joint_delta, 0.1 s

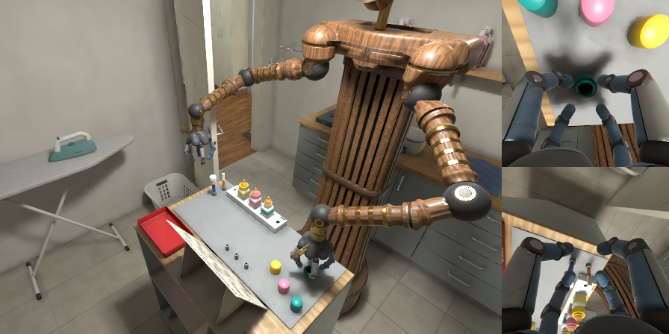R joints 89 73 -102 100 -109 81 39, 539 -597 193, 0 0 -100, -92 40 0, 62, tips 0 -41 179, 41 0 178, 0 41 179, -41 0 179. L joints 48 74 -124 107 -118 64 22, 551 201 65, 0 0 -100, 66 -75 0, 65, tips 0 42 179, 42 0 179, 0 -42 179, -42 0 179. Torso joints 565. Base. Camera 1236 554 1058, -56 -60 -57, -74 67 2

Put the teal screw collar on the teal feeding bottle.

Rt500500500i500500500m501500499r500500499 L495489493484493492496501t500499500i500500500m500500500r501500500 B500500500
